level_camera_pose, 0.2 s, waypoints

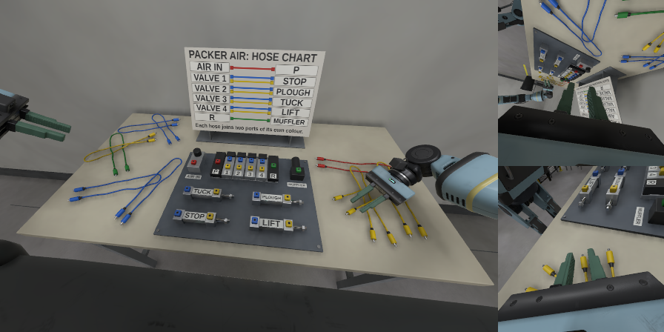R 341 471 242, -74 57 -36, -43 0 90, 26. L -479 269 340, 72 67 18, -25 0 97, 25. Base. Head 5 50. Camera 522, 0 76 64, 100 0 0
R585618311426557464457500590026 L380567335572567518475500597025 B500500500 E500500

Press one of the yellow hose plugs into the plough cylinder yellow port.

R585623311426557464457500590026
